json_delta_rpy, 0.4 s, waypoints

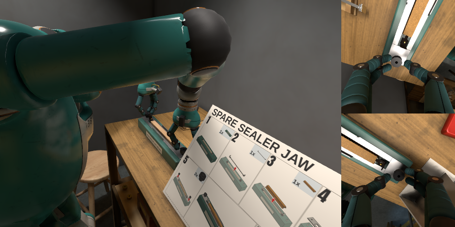R 435 -62 84, 0 0 -100, 71 -70 0, 31, tips 0 -25 145, 12 23 147, -12 23 146. L 378 246 87, 0 0 -100, -88 -48 0, 26, tips 0 21 144, 12 -22 146, -12 -22 146. Base. Camera 185 -606 486, 31 85 -42, 95 -32 5

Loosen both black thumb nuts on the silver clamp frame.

{"right": {"position": {"x": 1.9, "y": 0.4, "z": 0.6}, "rotation": {"roll": -0.2, "pitch": -0.2, "yaw": -51.4}, "grip": 0.25, "thumb": {"thumb_x": 0.0, "thumb_y": -0.2, "thumb_z": 0.0}, "index": {"index_x": 0.0, "index_y": 0.3, "index_z": 0.1}, "middle": {"middle_x": 0.0, "middle_y": 0.4, "middle_z": 0.1}}, "left": {"position": {"x": 0.6, "y": 1.9, "z": -0.3}, "rotation": {"roll": 0.0, "pitch": 0.0, "yaw": -53.7}, "grip": 0.23, "thumb": {"thumb_x": 0.0, "thumb_y": 2.0, "thumb_z": 1.0}, "index": {"index_x": 0.0, "index_y": -1.5, "index_z": 0.0}, "middle": {"middle_x": 0.0, "middle_y": -1.7, "middle_z": 0.6}}}
